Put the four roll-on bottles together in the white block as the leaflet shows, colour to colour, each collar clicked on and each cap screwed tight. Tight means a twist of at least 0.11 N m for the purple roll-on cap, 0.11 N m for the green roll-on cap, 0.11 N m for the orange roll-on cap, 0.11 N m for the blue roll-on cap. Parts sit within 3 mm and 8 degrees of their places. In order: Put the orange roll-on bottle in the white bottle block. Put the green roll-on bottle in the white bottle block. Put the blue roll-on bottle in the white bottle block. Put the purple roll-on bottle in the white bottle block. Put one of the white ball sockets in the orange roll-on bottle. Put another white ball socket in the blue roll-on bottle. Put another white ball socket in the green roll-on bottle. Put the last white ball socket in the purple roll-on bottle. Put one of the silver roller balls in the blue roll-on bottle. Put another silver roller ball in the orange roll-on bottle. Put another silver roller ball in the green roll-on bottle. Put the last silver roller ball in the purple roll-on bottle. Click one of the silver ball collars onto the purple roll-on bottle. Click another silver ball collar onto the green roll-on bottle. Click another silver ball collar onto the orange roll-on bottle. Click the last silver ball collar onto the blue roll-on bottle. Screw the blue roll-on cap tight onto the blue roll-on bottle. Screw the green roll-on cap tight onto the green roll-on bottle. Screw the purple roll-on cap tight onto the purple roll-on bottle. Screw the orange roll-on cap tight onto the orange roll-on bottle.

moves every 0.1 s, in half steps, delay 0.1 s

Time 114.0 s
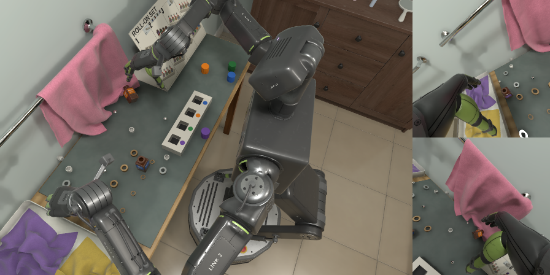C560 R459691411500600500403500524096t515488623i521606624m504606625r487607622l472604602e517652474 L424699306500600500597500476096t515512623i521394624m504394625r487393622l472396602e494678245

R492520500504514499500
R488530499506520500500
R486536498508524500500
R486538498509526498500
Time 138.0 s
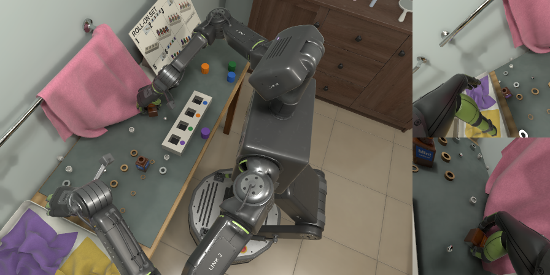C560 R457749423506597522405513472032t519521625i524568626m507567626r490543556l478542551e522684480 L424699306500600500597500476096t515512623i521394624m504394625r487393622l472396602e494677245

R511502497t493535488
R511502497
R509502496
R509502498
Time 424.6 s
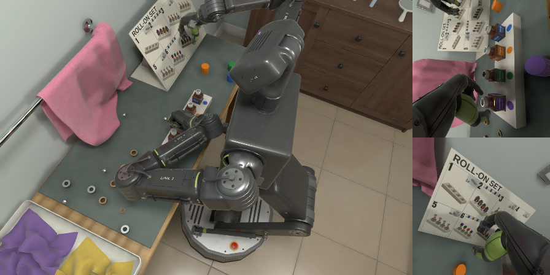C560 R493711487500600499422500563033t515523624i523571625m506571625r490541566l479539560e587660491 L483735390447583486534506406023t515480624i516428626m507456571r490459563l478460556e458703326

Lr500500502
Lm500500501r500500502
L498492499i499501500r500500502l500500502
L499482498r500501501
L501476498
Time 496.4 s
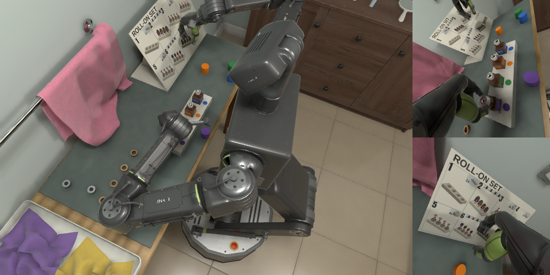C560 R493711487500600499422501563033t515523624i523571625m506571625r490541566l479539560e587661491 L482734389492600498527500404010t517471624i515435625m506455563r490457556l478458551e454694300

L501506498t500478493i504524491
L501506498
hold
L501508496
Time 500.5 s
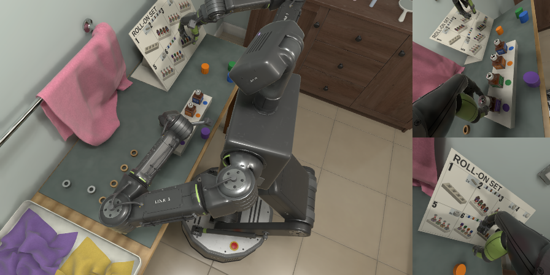C560 R493711487500600499422501563033t515523624i523571625m506571625r490541566l479539560e587661491 L482734389491600498528501404011t515471624i515436625m506455563r490457556l478458551e454694300

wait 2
Lt500478493i504522492
Lt500489497i502511497
Lt500501500i500499500
Lt500502500i500498500
Lt500504500i500496500
Lt500510500i500490500m500500502r500501502l500501502
Lt500511500i500490500m500500506r500503504l500501503
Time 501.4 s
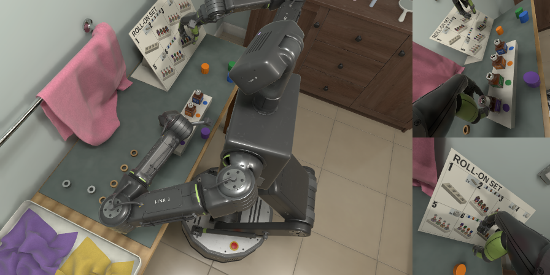C560 R493711487500600499422501563033t515523624i523571625m506571625r490541566l479539560e587661491 L482734389491600498528501404015t515474624i515433625m506455563r490457556l478458551e454694300

Lt500507500i500493500r500502506l501503504
Lt500502500i500498500m500500506r500501504l501501505
Lm500500505
Lm500501505r500500502l500500503
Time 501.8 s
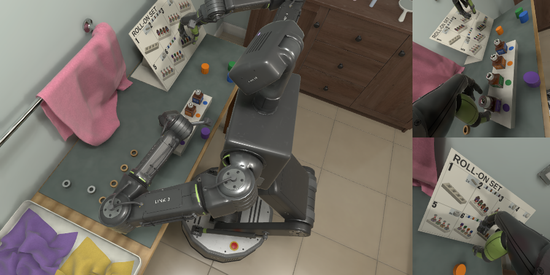C560 R493711487500600499422501563033t515523624i523571625m506571625r490541566l479539560e587661491 L482734389491600498528501404029t515483624i515424625m506456569r490460561l479461555e454694300

Lr500500502
Lr500500502l500500502
L501492498r500500502
L501482498r500500502
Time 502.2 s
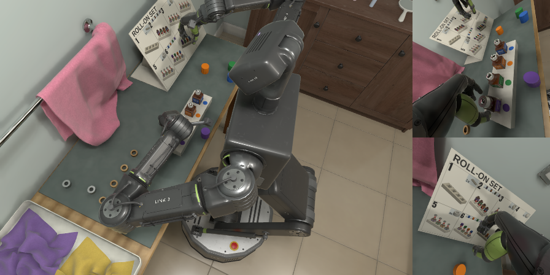C560 R493711487500600499422501563033t515523624i523571625m506571625r490541566l479539560e587661491 L482734389491600498528501404028t515483624i515424625m506457574r490459564l478461558e454694300

L501476498
L499474498
L499480498
L501490498
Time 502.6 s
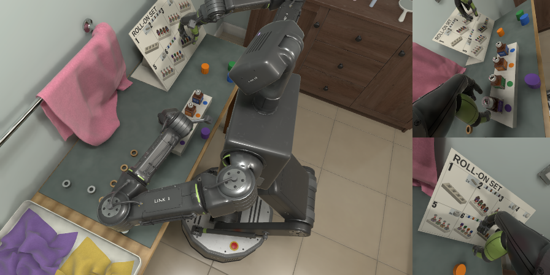C560 R493711487500600499422501563033t515523624i523571625m506571625r490541566l479539560e587661491 L482730389491600498528501404028t515483624i515424625m506457574r490460566l478461559e453692301

hold
L501498498
hold
L495496495500502500500
L490494491
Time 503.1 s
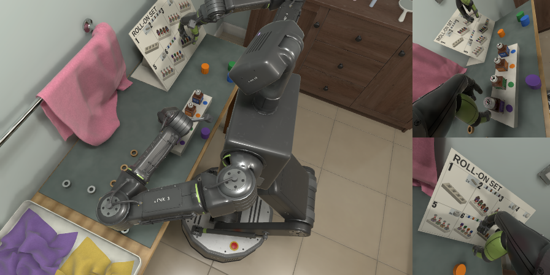C560 R493711487500600499422501563033t515523624i523571625m506571625r490541566l479539560e587661491 L482729389491600498528501404028t515483624i515424625m506457574r490460566l478461559e453691301

L477490484500506500500
L466484472500512500500
L454482463500516500500
L443486456500516500500
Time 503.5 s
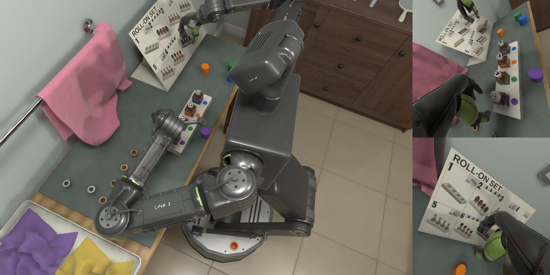C560 R493711488500600499422501563033t515523624i523571625m506571625r490541566l479539560e587661491 L476726385491600499521501402028t515483624i515424625m506457574r490460566l478461559e454689294

L436492452500514500500
L434498452500514500500
L435508450500512500500
L437514448500512500500
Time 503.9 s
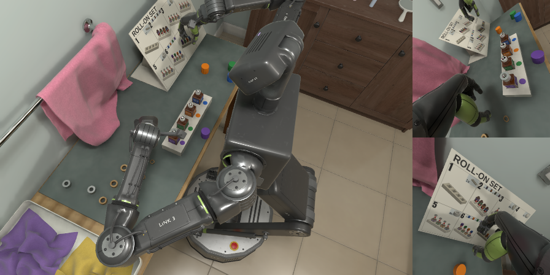C560 R493711487500600499422500563033t515523624i523571625m506571625r490541566l479539560e587661491 L462726375491600499511500401028t515483624i515424625m506457574r490460566l478461559e459685278

L439518447500512500500
L440518451500512500500
L440516453500510500500
L438512451500510500500
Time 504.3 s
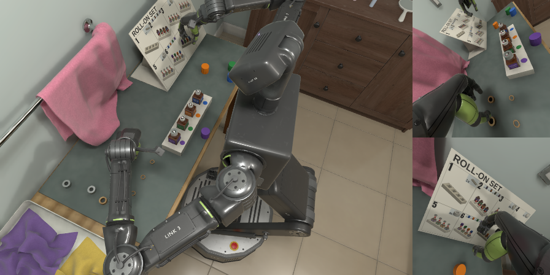C560 R493711487500600499422501563033t515523624i523571625m506571625r490541566l479539560e587661491 L449730364491600500502500400028t515483624i515424625m506457574r490460566l478461559e465684267

L439510449500512500500e514494479
L439512449500512500500
L439514449499510502500
L440514451499510502500
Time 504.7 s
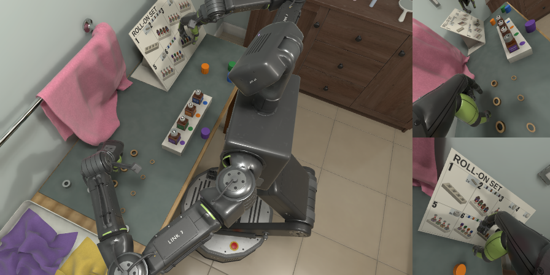C560 R493711487500600500422500563033t515523624i523571625m506571625r490541566l479539560e587661491 L435732354492600501494501400028t515483624i515424625m506457574r490460566l478461559e468684263

L442518454500512500500
L441522456500512500500
L443530458
L447538464498504501500
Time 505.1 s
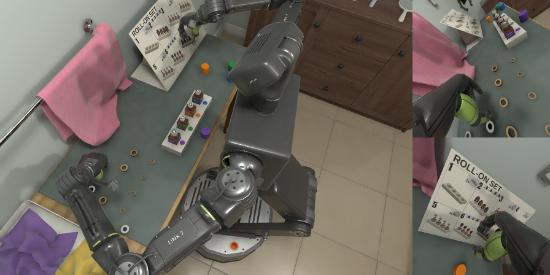C560 R493711487500600499422500563033t515523624i523571625m506571625r490541566l479539560e587661491 L422737344492600502486501401028t515483624i515424625m506457574r490460566l478461559e469686263

L456544470
L464542478500502500500
L473532485e492508514
L482518489
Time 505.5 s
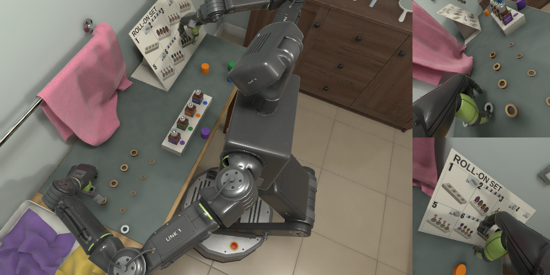C560 R493711487500600499422501563033t515523624i523571625m506571625r490541566l479539560e587661491 L413746338492600502484500401028t515483624i515424625m506457574r490460566l478461559e467690266

L491506494
L499502498499500502500
hold
hold
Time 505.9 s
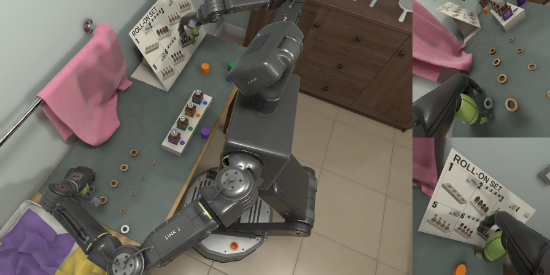C560 R493711487500600499422501563033t515523624i523571625m506571625r490541566l479539560e587661491 L411748337492600501484500401028t515483624i515424625m506457574r490460566l478461559e466691268

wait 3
L501502498
L503506497
L503508497
L503510495
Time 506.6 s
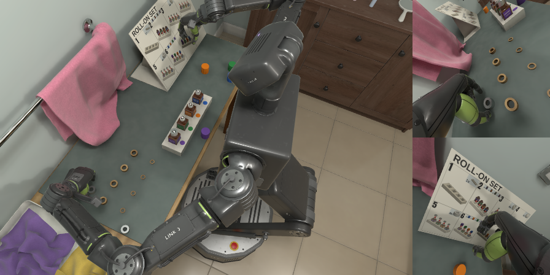C560 R493711487500600499422501563033t515523624i523571625m506571625r490541566l479539560e587661491 L411749337491600501484500401028t515483624i515424625m506457574r490460566l478461559e466691268

L503510497
L503510497
L503510497
L503510497
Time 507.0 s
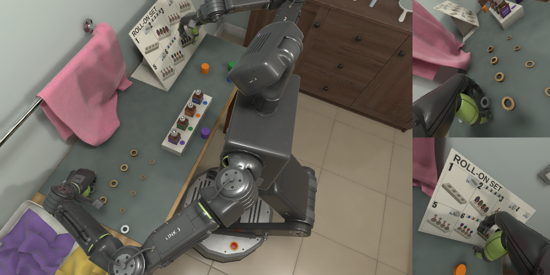C560 R493711487500600499422501563033t515523624i523571625m506571625r490541566l479539560e587661491 L411752337491600501484500401028t515483624i515424625m506457574r490460566l478461559e467692268

L501508496
L501508498
L500504500
hold
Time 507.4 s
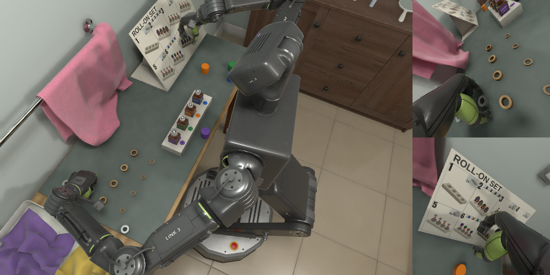C560 R493711487500600499422501563033t515523624i523571625m506571625r490541566l479539560e587661491 L412754336491600501484500401028t515483624i515424625m506457574r490460566l478461559e467693268

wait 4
L502498499
hold
L502498499
hold
hold
L499498502
L497498503
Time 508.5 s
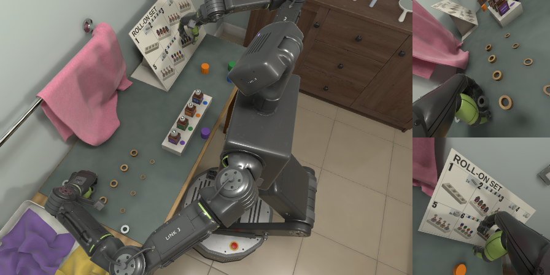C560 R493711487500600499422501563033t515523624i523571625m506571625r490541566l479539560e587661491 L412754336491600501484500401028t515483624i515424625m506457574r490460566l478461559e467693268

hold
L500498500
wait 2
Lt500495500i500505500
hold
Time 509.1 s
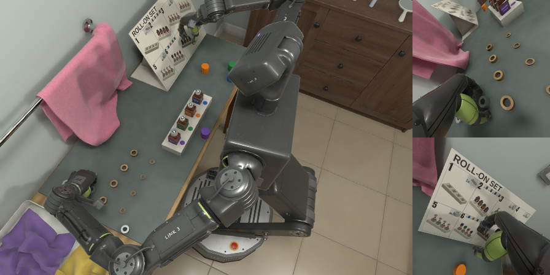C560 R493711487500600499422501563033t515523624i523571625m506571625r490541566l479539560e587661491 L411754337491600501484500401028t515483624i515424625m506457574r490460566l478461559e466693269

Lt500495500i500505500
Lt500496500i500505500
Lt500496500i500505500
Lt500496500i500505500
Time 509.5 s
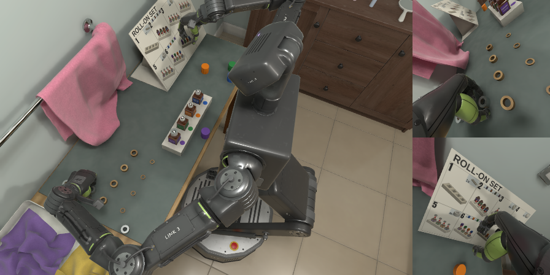C560 R493711487500600499422501563033t515523624i523571625m506571625r490541566l479539560e587661491 L411754337491600501484500401020t515478624i515429625m506457574r490460566l478461559e466693269

Lt500496500i500505500
Lt500496500i500505500
Lt499495500i500505500
Lt500495498i501506498
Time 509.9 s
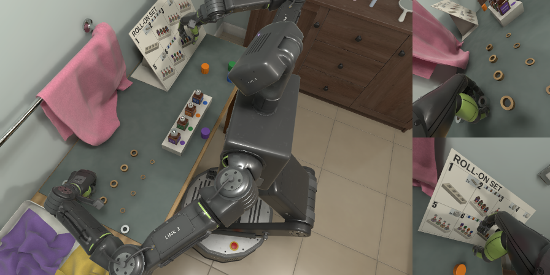C560 R493711487500600499422501563033t515523624i523571625m506571625r490541566l479539560e587661491 L411754337491600501484500401014t515474625i515434626m506457574r490460566l478461559e466693268

Lt501488496i502512496m500500497r500500497l501500498
Lt502483495i503517494
Li502515495m500500497l501500497
Li502515495m500500497r500500497
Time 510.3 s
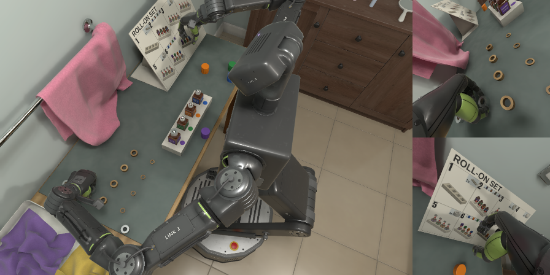C560 R493711487500600499422501563033t515523624i523571625m506571625r490541566l479539560e587661491 L411754337491600501484500401012t515473624i516436625m506456572r490459563l479460558e466693268

Lm500500497l500500498
Lm500500497r500500497l500500498
hold
Lm500500497r500499497l500499498
